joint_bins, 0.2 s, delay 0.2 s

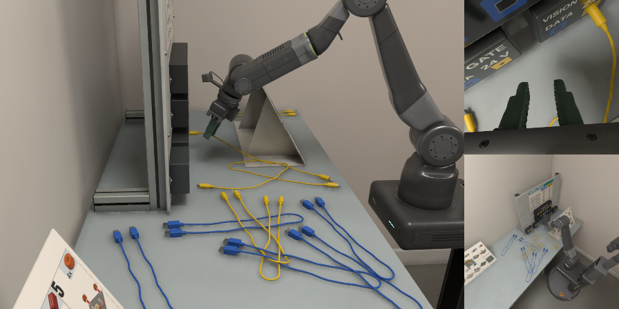R joints 11 40 81 -12 34 25, 656 -212 113, 39 -20 -90, -46 -89 0, 27. Torso joints 437. Base. Camera 713 1087 613, -9 -91 -40, -100 9 2

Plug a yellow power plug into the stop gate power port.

106 126 137 104 147 202 63 128 128 128 128
